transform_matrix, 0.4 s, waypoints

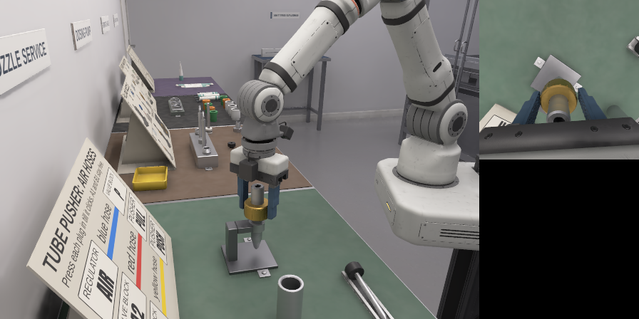R 487 316 124, 0 0 -100, -87 49 0, 61. Base. Camera 425 1010 508, 13 -92 -37, -99 -14 0
matrix: -0.488 -0.873 0.002 0.487 -0.873 0.488 -0.001 0.316 0.000 -0.002 -1.000 0.124; gripper: 0.061
base: 0.000 0.000 0.000

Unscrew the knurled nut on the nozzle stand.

matrix: -0.484 -0.875 0.002 0.488 -0.875 0.484 -0.001 0.316 0.000 -0.002 -1.000 0.124; gripper: 0.043
